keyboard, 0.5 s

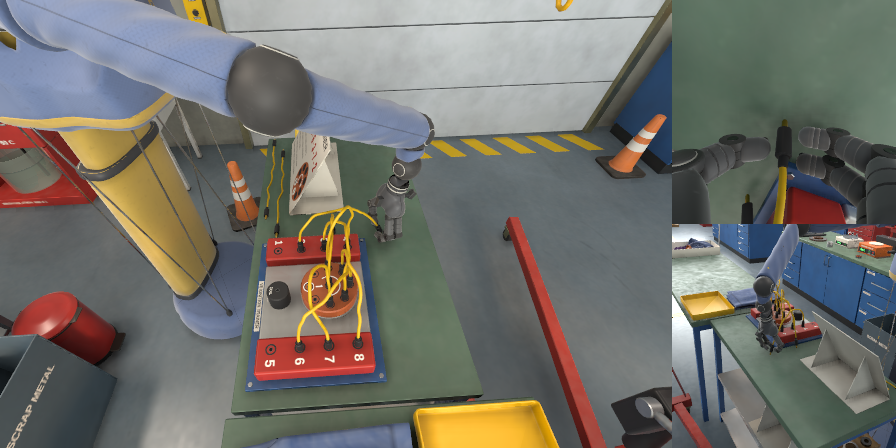R 123 782 662, -21 98 -1, 37 7 -93, 27, tips 0 -25 159, 15 24 160, -15 24 160. Base. Camera 808, -1 75 66, 100 1 0

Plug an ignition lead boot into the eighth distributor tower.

> x10 thumb 0 5 0 index 0 -5 0 middle 0 -5 0
